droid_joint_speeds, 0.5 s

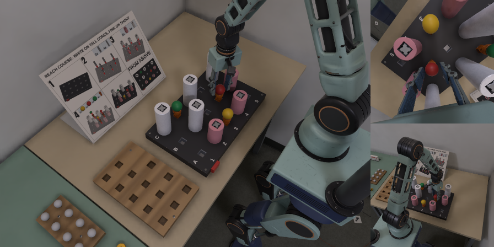R joints 10 29 -5 124 6 28 10, 413 -96 101, 0 0 -100, 49 87 0, 50. Torso joints 400. Camera 84 574 929, 33 -46 -82, -80 -59 0

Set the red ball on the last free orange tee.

[-0.05, -0.42, -0.05, -0.07, -0.09, 0.48, 0.02, 0.64, 0.000]
